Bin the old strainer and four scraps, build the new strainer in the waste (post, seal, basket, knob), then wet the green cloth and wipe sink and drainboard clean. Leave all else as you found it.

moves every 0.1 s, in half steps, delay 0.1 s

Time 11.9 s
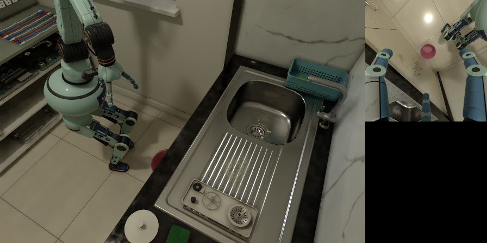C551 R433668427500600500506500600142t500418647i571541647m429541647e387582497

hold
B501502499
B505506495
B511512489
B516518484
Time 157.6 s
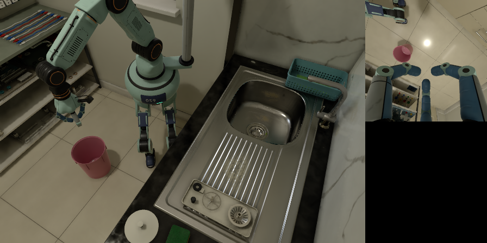C551 R388694410500600500461500408024t500480632i517510633m483510633e436592471

B501502511
B502504521
B503506532
B503508541
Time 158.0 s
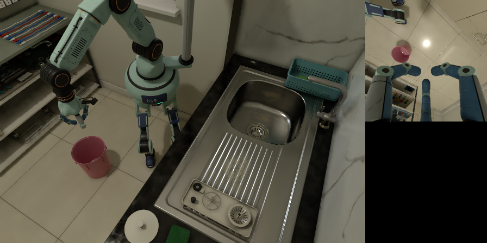C551 R394694406500600500466500406024t500480632i517510633m483510633e438592470

B504510549
B504511557
B505512563
B505513568
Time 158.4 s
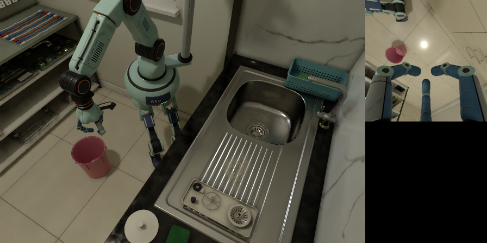C551 R416694397500600500481500402024t500480632i517510633m483510633e448592467

B505514573
B505515576
B506515579
B506515579
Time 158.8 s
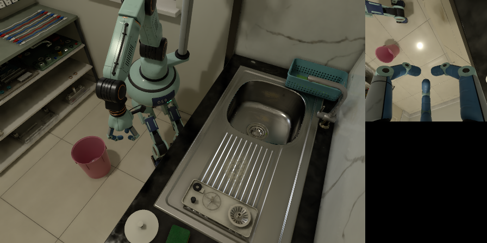C551 R448694390500600500504500400024t500480632i517510633m483510633e463592465

B506515579
B505515577
B505515575
B505514569
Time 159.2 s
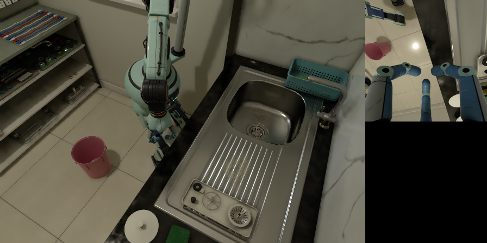C551 R483694390500600500528500404024t500480632i517510633m483510633e480592467

B505512563
B505511556
B504509550
B503508543
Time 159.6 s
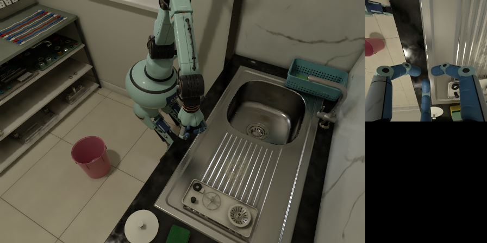C551 R511694396500600500545500411024t500480632i517510633m483510633e493592471

B502506533
B502505523
B501503514
hold
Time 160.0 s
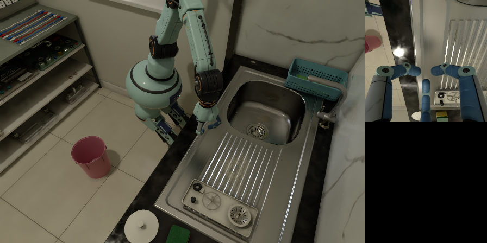C551 R523694401500600500553500415024t500480632i517510633m483510633e500592475

hold
R517504513t500501501m501500500 B500500500
R539508530
R560512545
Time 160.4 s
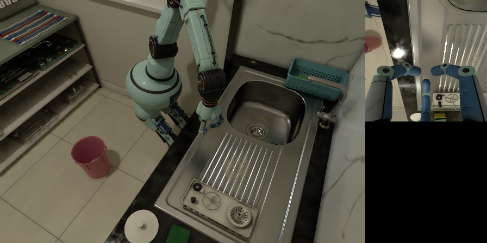C551 R526694403500600500554500416023t500480633i517510633m483510633e501591476

R574516556
R577518561
R580518561
R577520561
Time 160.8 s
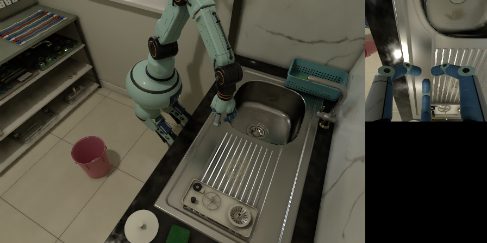C551 R542698416500600500554500416023t500481633i517510633m484510633e505591480

R576518559
R576516559
R579518560
R580518561
